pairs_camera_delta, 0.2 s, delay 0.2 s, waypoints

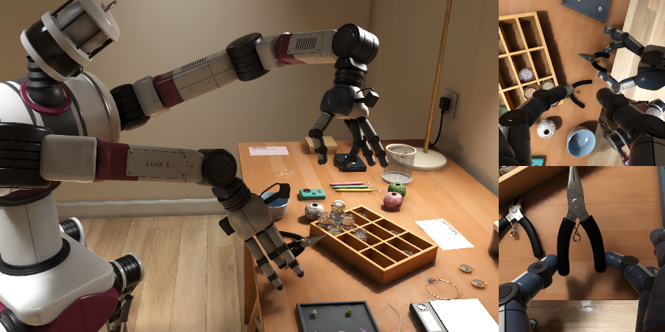R 62 175 947, 56 74 38, 12 39 -91, 47, tips 0 -33 145, 23 77 145, 0 31 146, -23 78 145. L 171 -15 950, -18 98 -2, -93 -18 -33, 31, tips 0 25 145, 23 -102 129, 0 -24 147, -23 -102 129. Camera 576, 0 -92 -39

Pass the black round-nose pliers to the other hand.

R: position x=+12 y=-6 z=+0 rotation rx=+1.7 ry=+2.6 rz=-10.3 grip=-14 thumb thumb_x=+0 thumb_y=+10 thumb_z=-2 index index_x=+0 index_y=+0 index_z=+0 middle middle_x=+0 middle_y=-16 middle_z=-4 ring ring_x=+0 ring_y=+0 ring_z=+0 | L: position x=-2 y=+5 z=-11 rotation rx=+0.0 ry=+0.0 rz=+0.0 grip=-1 thumb thumb_x=+0 thumb_y=+0 thumb_z=+0 index index_x=+0 index_y=-1 index_z=+0 middle middle_x=+0 middle_y=+0 middle_z=+0 ring ring_x=+0 ring_y=+0 ring_z=+0
